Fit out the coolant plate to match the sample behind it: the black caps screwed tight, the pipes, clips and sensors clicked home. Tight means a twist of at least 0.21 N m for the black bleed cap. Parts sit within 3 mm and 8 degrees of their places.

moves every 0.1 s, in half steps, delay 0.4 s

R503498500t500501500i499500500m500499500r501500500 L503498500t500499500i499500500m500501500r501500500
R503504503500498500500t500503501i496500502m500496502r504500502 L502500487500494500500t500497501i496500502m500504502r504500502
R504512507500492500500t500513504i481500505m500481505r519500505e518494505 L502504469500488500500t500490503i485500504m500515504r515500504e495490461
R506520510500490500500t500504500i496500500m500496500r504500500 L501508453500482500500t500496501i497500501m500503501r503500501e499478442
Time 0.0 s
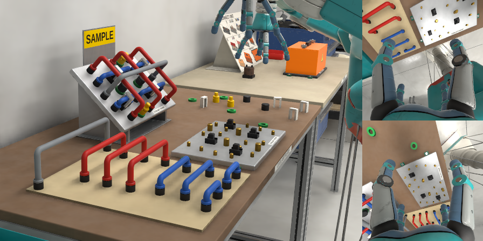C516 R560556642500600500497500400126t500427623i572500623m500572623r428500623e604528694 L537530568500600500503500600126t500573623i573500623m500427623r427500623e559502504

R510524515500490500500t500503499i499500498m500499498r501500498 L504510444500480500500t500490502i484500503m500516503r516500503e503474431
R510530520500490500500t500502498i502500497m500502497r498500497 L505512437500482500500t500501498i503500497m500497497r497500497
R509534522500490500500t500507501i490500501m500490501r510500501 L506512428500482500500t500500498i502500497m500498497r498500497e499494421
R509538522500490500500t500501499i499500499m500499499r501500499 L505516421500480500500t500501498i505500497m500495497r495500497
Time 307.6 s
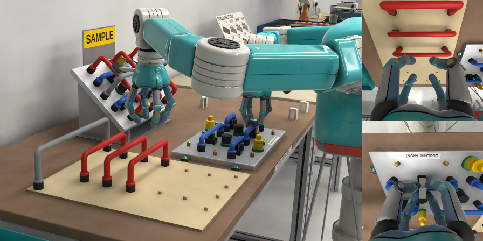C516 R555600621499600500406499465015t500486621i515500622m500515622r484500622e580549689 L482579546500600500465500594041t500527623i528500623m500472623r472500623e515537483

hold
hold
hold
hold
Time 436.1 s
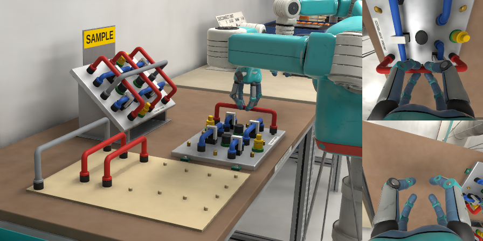C516 R586577694500600500416500446041t500473623i527500624m500527623r473500623e654523720 L550594639498600500406498466015t500514621i514500621m500485621r486500621e527540570

L501498499
L501500499
L501502499
L503500500
L503500500
L501500501
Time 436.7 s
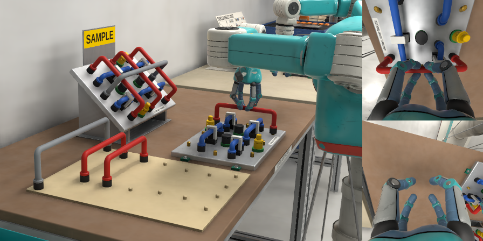C516 R586577694500600500416500446041t500473623i527500624m500527623r473500623e654523720 L550594638498600500406498466015t500514621i514500621m500485621r486500621e527540570

L500500500
L501502499
L501504499
L501504499
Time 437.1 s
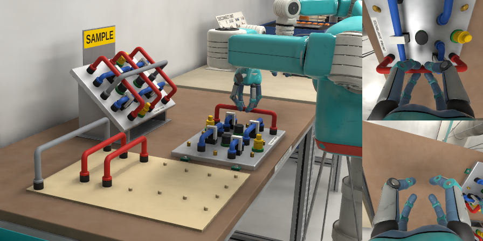C516 R586577694500600500416500446041t500473623i527500624m500527623r473500623e654522720 L550595639498600500406498466015t500514621i514500621m500485621r486500621e527540570

L503506500
L501506501
L501508501
Li468501475r533501474
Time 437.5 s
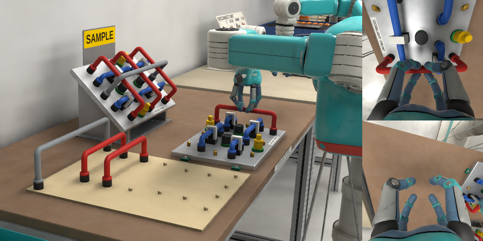C516 R586577694500600500416500446041t500473623i527500624m500527623r473500623e654522720 L550595639498600500406498466015t500514621i514500621m500485621r486500621e527541570

Li468501475r533501474
Li468501475r533501474
Li468501475r533501474
Li468501475r533501474
Li468501475r533501474
L501506501i468501475r533501474
L501504501i468502475r533501474
L501500501i468502475r533502474
L501498501i468502475r533502474
Li468502475r533502474
L503496500i468502475r532502474
Li468502475r532502474
Li468502475r533502474
Li468502475r533502474
Li468502475r533502474
Li468502475r533502474
Li468502475r533502474
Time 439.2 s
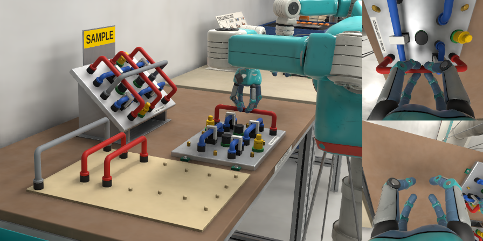C516 R586577694500600500416500446041t500473623i527500624m500527623r473500623e654523720 L550595639498600500406498466015t500514621i514500621m500485621r486500621e527540570

Li468502475r533502474
Li468502475r533502474
Li468502475r533502474
Li468502475r533502474
Li468502475r533502474
L503494500i468502475r533502474
Li468502475r533502474
L501494499i468502475r533502474
L501492499i468502475r533502474
Li468502475r533502474
Li468502475r533502474
Li468502475r533502474
Li468502476r533502474
Li468502476r533502474
Li468502475r533502474
Li468502475r533502474
Li468502475r533502474
L503494500i468502475r533502474
L503496500i468502475r533502474
L503498500t500488493i482501489m500518490r519501489
Lt500499500i499500500m500501500r501500500
Lt500501500i501500500m500499500r499500500
Lt500502500i502500500m500498500r498500500
Lt500503499i503500499m500497499r497500499
Lt500506500i507500500m500494500r493500500
Lt500509501i509500501m500492501r491500501
Lt500509501i510500501m500492501
Lt500504501i505500501m500496501r496500501
Li501500501
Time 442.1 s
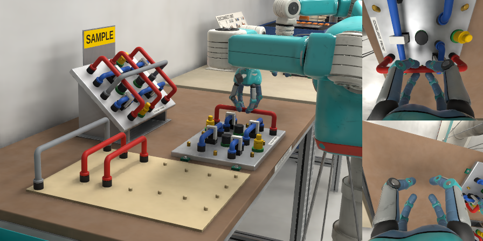C516 R586577694500600500416500446041t500473623i527500624m500527623r473500623e654523720 L550595639498600500406498466024t500519621i519500622m500481621r481500622e527540570

Lt500499501
Li499500500
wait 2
L500478500
L500458500
L493448493
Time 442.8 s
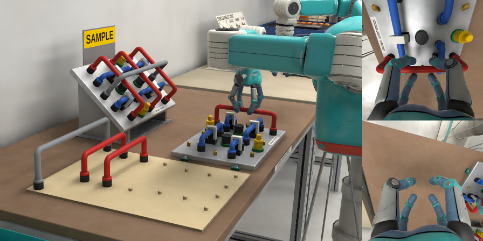C516 R586577694500600500416500446041t500473623i527500624m500527623r473500623e654523720 L550595639498600500406498466038t500526623i526500623m500474623r475500623e527541570

L484450482500502500500
L468464464500508500500
L455480449500514500500e462500448
L447492437500524500500
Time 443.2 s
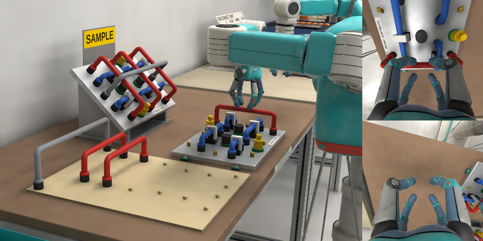C516 R586577694500600500416500446041t500473623i527500624m500527623r473500623e654522720 L549589638498600500406498466038t500526623i526500623m500474623r475500623e526537570

L446494433499534499500t500501500i501500500m500499500r499500500
L442496431497538500500
L438498430499538501500
L435500429500538500500
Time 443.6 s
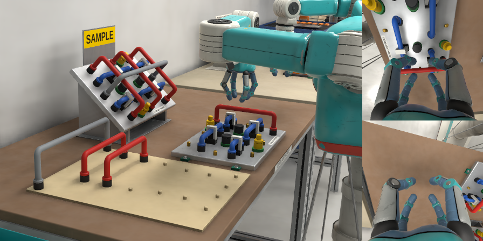C516 R586577694500600500416500446041t500473623i527500624m500527623r473500623e654522720 L542584630498600500404498473038t500526623i526500623m500474623r475500623e521535563

L434498428500538500500m500499500r499500500
L432496426499538499500
L431494425499538499500t500501500i501500500r499500500
L430496423500538500500
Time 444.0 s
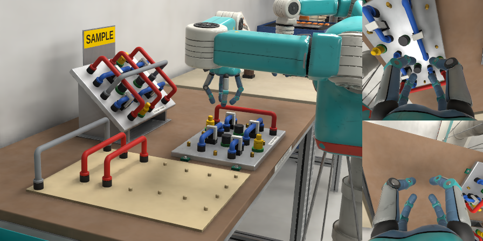C516 R586577694500600500416500446041t500473623i527500624m500527623r473500623e654522720 L528584616498600500400498501039t500527623i526500623m500474623r474500623e513536548

L430496423500538500500
L431496422499538501500
L433496421499538501500
L435496424500538500500
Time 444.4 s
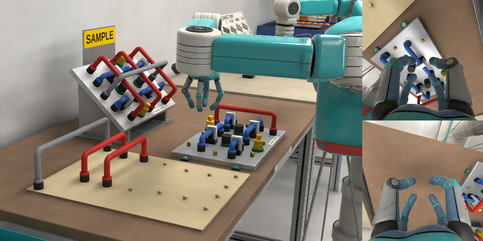C516 R586577694500600500416500446041t500473623i527500624m500527623r473500623e654522720 L511584598499600501405499532041t500527623i527500623m500473623r473500623e507536526

L437496425499538499500
L438496430500538500500
L438498432500538500500
L440498435499538501500
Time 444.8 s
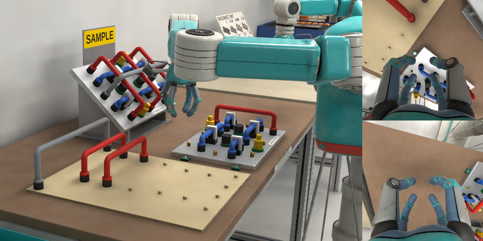C516 R586577694500600500416500446041t500473623i527500624m500527623r473500623e654522720 L496584582499600501418499557041t500528623i527500623m500473623r473500623e507536510

L444496437499538501500
L450496440500538500500
L453498443500538500500
L458508452500532500500
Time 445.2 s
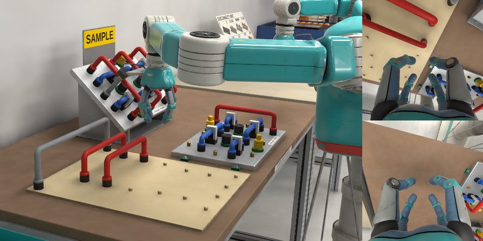C516 R586577694500600500416500446041t500473623i527500624m500527623r473500623e654522720 L482585567500600501437499578041t500528623i527500623m500473623r473500623e509536500

L464520460500524500500
L479532476499514501500
L491538490
L497536497
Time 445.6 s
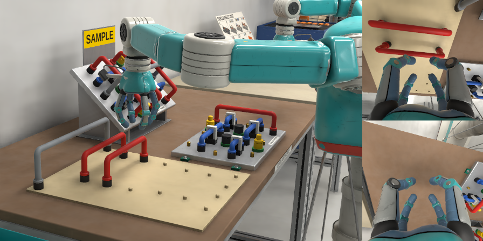C516 R586577694500600500416500446041t500473623i527500624m500527623r473500623e654522720 L473585557500600501457500590041t500528623i527500623m500473623r473500623e510535495

L499530499
L501520499500500500500
L501510499
hold
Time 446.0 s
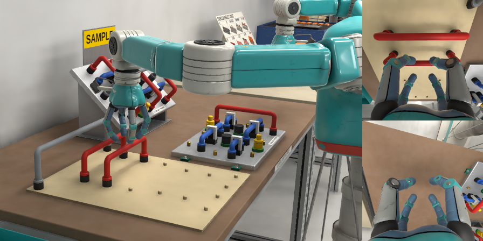C516 R586577694500600500416500446041t500473623i527500624m500527623r473500623e654522720 L468593552500600500465500594041t500528623i527500623m500473623r473500623e511539494

L501498499
hold
hold
hold
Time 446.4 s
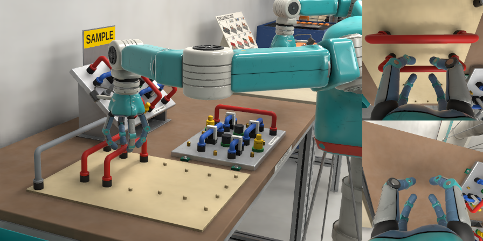C516 R586577694500600500416500446041t500473623i527500624m500527623r473500623e654522720 L468597552500600500465500594041t500528623i527500623m500473623r473500623e511541494

L502498496
L502500496t500495500i496500500m500503500r504500500
Lt500488500i488500500m500511500r512500500
Lt500488500i488500500m500511500r512500500
Li488500500m500512500r511500500
Lt500494500i494500500m500505500
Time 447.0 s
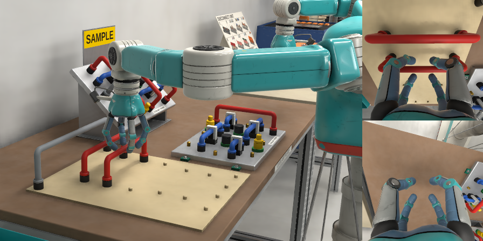C516 R586577694500600500416500446041t500473623i527500624m500527623r473500623e654522720 L468597552500600500465500594040t500527623i527500623m500473623r473500623e511541493

Lt500494497i492500496m500507496r509500496
Lt500484491i479500487m500521487r522500486
L501498499t500479486i471500479m500529480r530500479
Lt500482488i475500483m500525484r526500482
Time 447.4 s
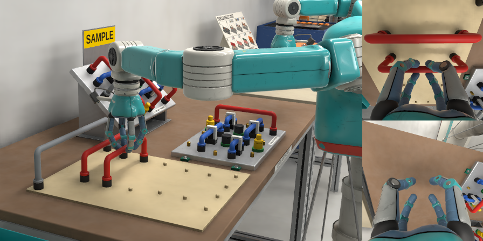C516 R586577694500600500416500446041t500473623i527500624m500527623r473500623e654522720 L468597552500600500465500594021t500516624i517500625m500482624r482500625e511541493

Lt500482488i475500483m500525484r527500482
Lt500480488i473500482m500527482r529500480
Lt500479486i471500479m500530479r531500477
Lt500478485i470500477m500531478r532500476
hold
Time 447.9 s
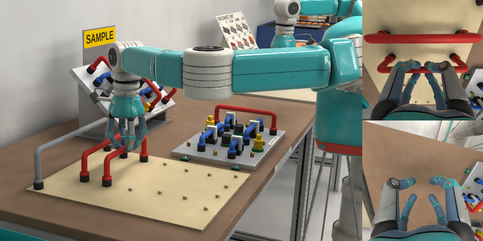C516 R586577694500600500416500446041t500473623i527500624m500527623r473500623e654522720 L468598552500600500465500594016t500514622i514500622m500484622r484500623e511541493

L500490500
L500484500t500478485r532500475
L501476501
L503466500
L500454500500494500500t500477485i469500477m500531477r533500475
L500446500500486500500
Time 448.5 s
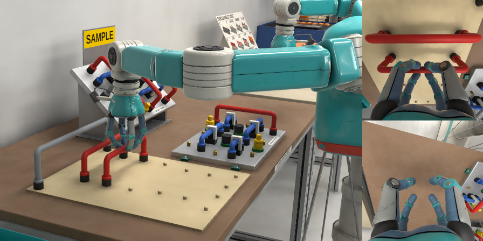C516 R586577694500600500416500446041t500473623i527500624m500527623r473500623e654522720 L468597552500600500465500594016t500514622i514500622m500485622r485500623e511541493

L504440502500476500500
L510436505500468500500
L524442519500464500500
L540454534500464500500
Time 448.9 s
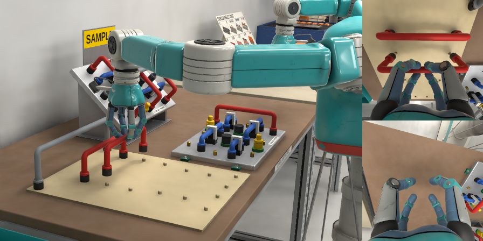C516 R586577694500600500416500446041t500473623i527500624m500527623r473500623e654522720 L468588552500600500461500592016t500514622i514500622m500485622r485500622e511537493

L555474547500466500500
L564490558500466500500
L571496563500464500500
L574496563500464500500
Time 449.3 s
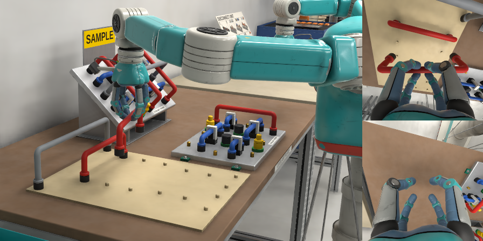C516 R586577694500600500416500446041t500473623i527500624m500527623r473500623e654522720 L473577556500600500439500579016t500514622i514500622m500485622r485500622e511532494

L575496564500464500500
L574494566500464500500
L574494566501464499500
L577494566501464499500
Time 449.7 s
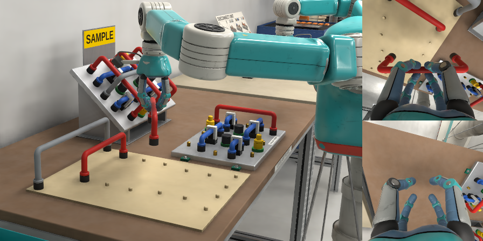C516 R586577694500600500416500446041t500473623i527500624m500527623r473500623e654522720 L487576568500600500421500561016t500514622i514500622m500485622r485500622e509532500

L575494567500464500500
L575494567500464500500
L575496567500464500500t500478485i470500478m499531477r532500475
L574498566501464499500
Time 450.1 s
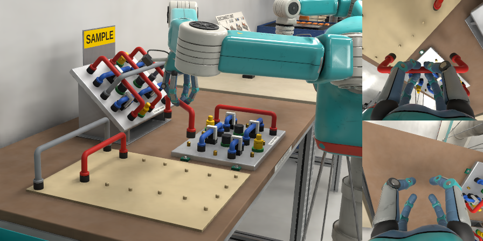C516 R586577694500600500416500446041t500473623i527500624m500527623r473500623e654522720 L503576582500600500408500538016t500514622i514500622m500485622r485500622e508532511

L570498561501466499500
L566498557500466500500
L562496555500464500500
L559496552500464500500
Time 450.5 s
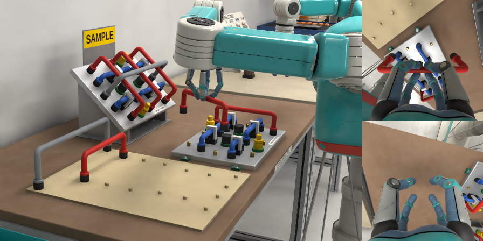C516 R586577694500600500416500446041t500473623i527500624m500527623r473500623e654522720 L519576597500600500401500513016t500514622i514500622m500485622r485500622e508531526

L551512543501464499500
L540528534501466499500
L526542520500472500500
L511544509500480500500i470501477m499531477r533501474
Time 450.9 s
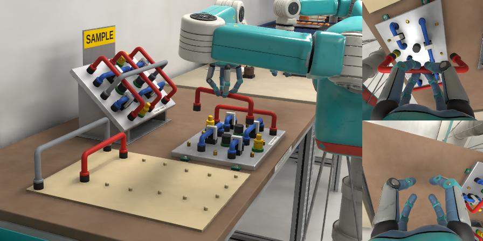C516 R586577694500600500416500446041t500473623i527500624m500527623r473500623e654522720 L533576609500600500401500487016t500514622i514500622m500485622r485500622e510530540

L504540502i470501477m499531477
L503530500i470501477m499531477r533501474
L501518499i470501477m499531477r533501474
L500510500501500501500i470501477m499531477r533501474
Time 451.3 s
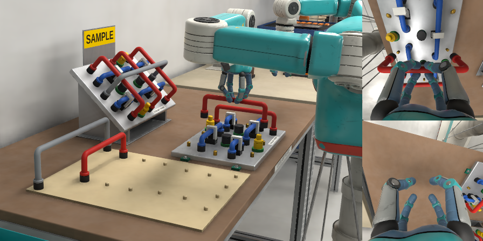C516 R586577694500600500416500446041t500473623i527500624m500527623r473500623e654522720 L539583613500600500405500468016t500514622i514500622m500485622r485500622e512533546

L500504500i470501477m499531477r533501474
Li470501477m499531477r533501474
Li470501477m498531476r533501474
Li470501477m498531476r533501474
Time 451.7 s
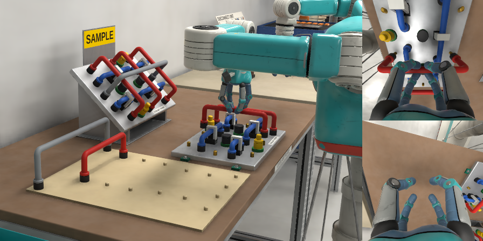C516 R586577694500600500416500446041t500473623i527500624m500527623r473500623e654522720 L539590614500600500406500466015t500514622i514500622m500485622r485500622e512537546

Li470501477m498531477r533501474
Li470501477m498531477r533501474
L501498499i470501477m498531477r533501474
Li470501477m498531477r533501474
L500500497499498499500i470501477m498531477r533501474
L500500497i470501477m498531477r533501474
L500500497i470501477m498531477r533501474
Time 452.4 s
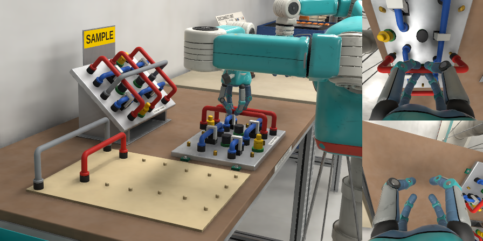C516 R586577694500600500416500446041t500473623i527500624m500527623r473500623e654522720 L539590614500600500406500465015t500514622i514500622m500485622r485500622e512538546

L501502499i470501477m498531477r533501474
L501504499i470501477m498531477r533501474
L501504499i470501477m498531477r533501474
L501502499i470501477m498531477r533501474
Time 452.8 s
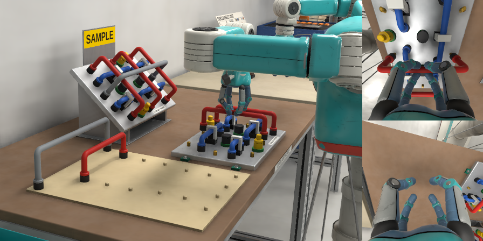C516 R586577694500600500416500446041t500473623i527500624m500527623r473500623e654522720 L539591613501600500406500465015t500514622i514500622m500485622r485500622e512538546

L501502499i470501477m498531477r533501474
L500502500i470501477m498531477r533501474
L500502500i470501477m498531477r533501474
Li470501477m498531477r533501474
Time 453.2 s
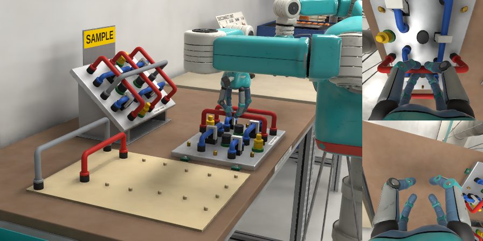C516 R586577694500600500416500446041t500473623i527500624m500527623r473500623e654522720 L539593613501600500406500465015t500514622i514500622m500485622r485500622e512539546

Li470501478m498531477r533501474
Li470501478m498531477r533501474
Li470501478m498531477r533501474
Li470501478m498531477r533501474
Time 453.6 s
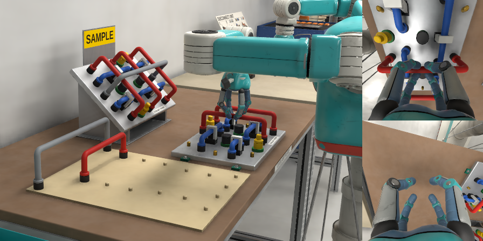C516 R586577694500600500416500446041t500473623i527500624m500527623r473500623e654522720 L538594613501600500406500465015t500514622i514500622m500485622r485500622e512540546

L503498500i470501478m498531477r533501474
L503500500i470501478m498531477r533501474
L501502499t499478485i470501478m498531477r533501474
L501502499t499478485i470501478m498531477r533501474
L501502499t499478485i470501478m498531477r533501474
Lt499478485i470501477m498531477r533501473
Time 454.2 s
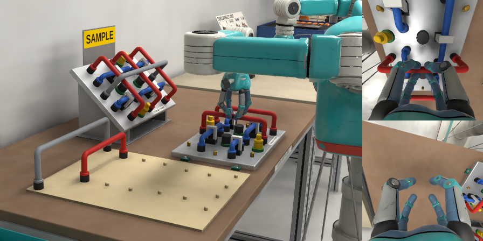C516 R586577694500600500416500446041t500473623i527500624m500527623r473500623e654522720 L539594613501600500406500465015t500514622i514500622m500485622r485500622e512540546

L501500499t499478485i470501477m498531477r533501473
L501502499t499478485i470501478m498531477r533501474
L501504499i470501478m498531477r533501474
L500504500t499477485i470501477m498531476r533501473
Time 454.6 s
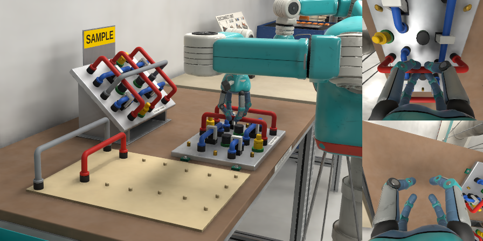C516 R586577694500600500416500446041t500473623i527500624m500527623r473500623e654522720 L539595613500600500406500465015t500514622i514500622m500485622r485500622e512540546

L500506500t499477485i469501477m498531476r533501473
L501506499t499477485i469501477m498531476r533501473
L501508499t499477485i469501477m498531477r533501473
Li469502477m498531477r534501473
Li469502477m498531477r534501473
Li469502477m498531477r534501473
Li469502477m498531477r534501473
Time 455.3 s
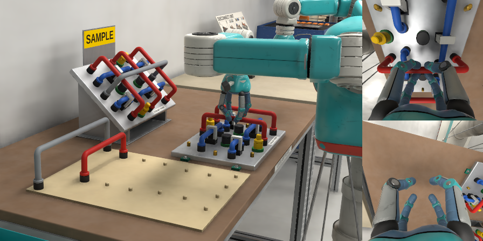C516 R586577694500600500416500446041t500473623i527500624m500527623r473500623e654522720 L539596613500600500406500465015t500514622i514500622m500485621r485500622e512541546

Li469502477m498531477r534501473
L501504499i469502477m498531477r534501473
L501502499i469502477m498531477r534502473
L501500499i469502477m498531477r534502473
L501496499i469502477m498531477r534502473
L501494499i469502477m498531477r534502473
L500494500i469502477m498531477r534502473
L500492500t499477484i470502477m497531477r533502473
Lt499477484i470502477m497531477r533502473
Li470502477m497531477r533502473
Lt499477485i470502477m497531477r533502473
Lt499477485i470502477m497531477r533502473
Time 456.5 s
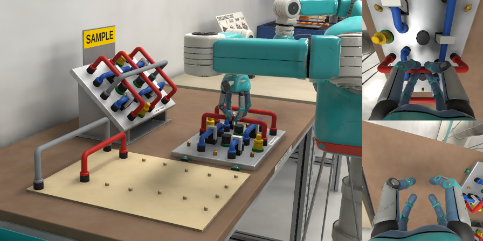C516 R586577694500600500416500446041t500473623i527500624m500527623r473500623e654523720 L539595613501600500406500465015t500514622i514500622m500485621r485500622e512541546

Lt499477484i470502477m497531477r533502473
Lt499477484i470502477m497531477r533502473
Lt499477484i470502477m497531477r533502473
Lt499477485i470502478m497531477r533502473
Lt499477485i470502478m497531477r533502473
Lt499477484i470502477m497531477r533502473
L500494500t499477484i470502477m497531477r533502473
L500496500t499482489i476502484m498525484r527502481
Lt500494497i491501496m499509496r510501495
Lt500501500i501500500m500499500r499500500
L501498501t500502500i502500500m500498500r498500500
Lt500503500i503500500m500498500r498500500
Lt500504500i503500500m500497500r497500500
Lt500509500i509500500m500491500r492500500
Lt500509500i510500500m500490500r490500500
Lm500494500r494500500
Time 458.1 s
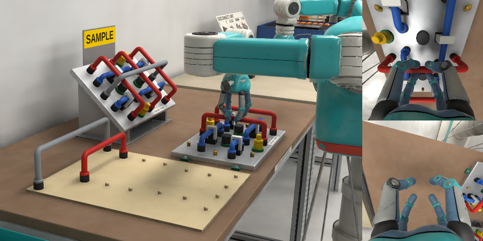C516 R586577694500600500416500446041t500473623i527500624m500527623r473500623e654522720 L539595613500600500406500465020t500516622i517500623m500483622r483500623e512540546

Lt500502501i503500501m500498501
hold
L501496499r500500501
Li499500500
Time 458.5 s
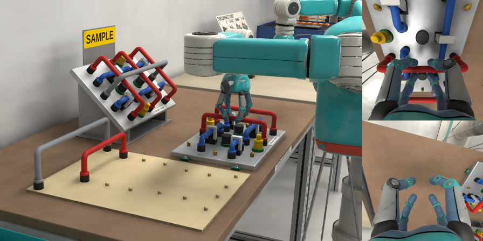C516 R586577694500600500416500446041t500473623i527500624m500527623r473500623e654522720 L539595614500600500406500465037t500525623i525500622m500475622r475500623e512541546

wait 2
L503480497
L503462497
L500448497
L493448493500502500500
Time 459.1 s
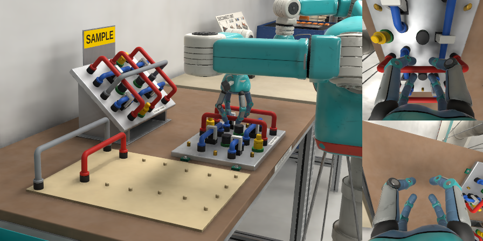C516 R586577694500600500416500446041t500473623i527500624m500527623r473500623e654522720 L539595614501600500406500465038t500526623i526500623m500474623r474500623e512541546

L476458481500508500500
L458472470500514500500
L446484463500524500500
L440492457500534500500
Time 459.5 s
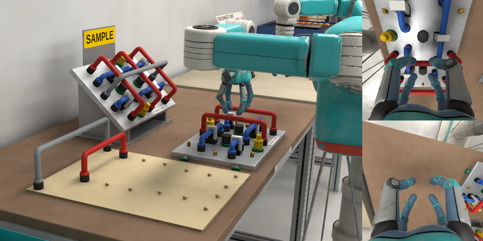C516 R586577694500600500416500446041t500473623i527500624m500527623r473500623e654522720 L539588613500600500406500465038t500526623i526500623m500474623r474500624e512537546

L436496455500538500500
L431498455500538500500
L428498454500538500500
L428496452501538501500
